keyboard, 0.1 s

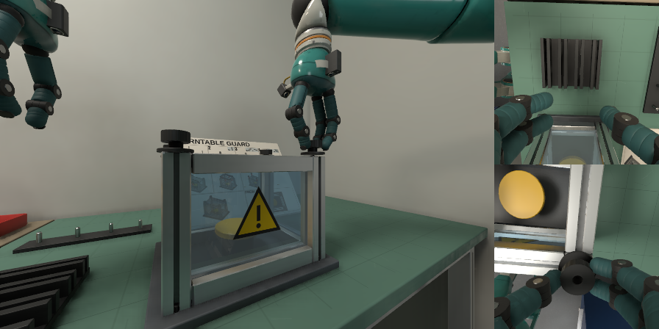R 115 -41 288, 0 100 0, 83 0 56, 23, tips 0 -21 145, 12 20 146, -12 19 146. L -267 -64 191, 0 100 0, -42 0 91, 43, tips 0 31 145, 12 -30 146, -12 -30 146. Base. Head -17 0. Camera 173, 0 0 100, 100 0 0

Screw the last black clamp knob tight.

R> e10 x15
